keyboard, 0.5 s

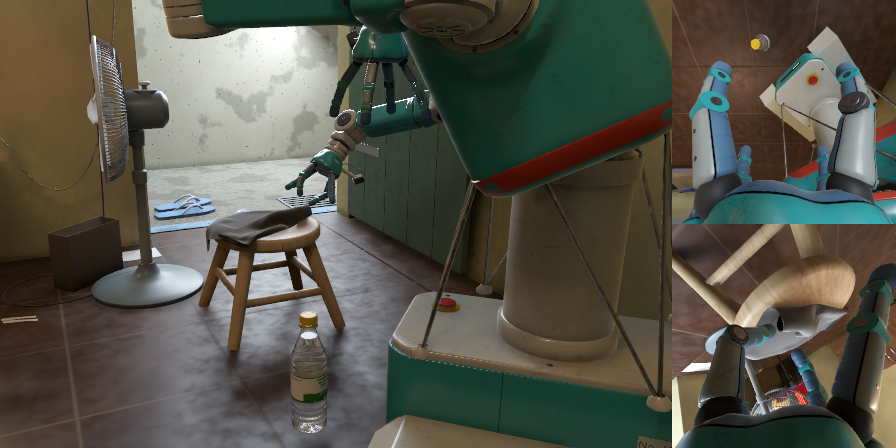R -70 378 1517, -52 75 -41, -59 -66 -46, 30, tips 0 -21 123, 95 0 110, 0 22 123, -92 0 112. L 67 109 975, 0 100 0, 33 0 94, 126, tips 0 73 123, 73 0 123, 0 -73 123, -73 0 123. Camera 670, 0 28 96, 100 -1 0

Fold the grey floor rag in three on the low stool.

R> f14 w1 k3 j4 x1
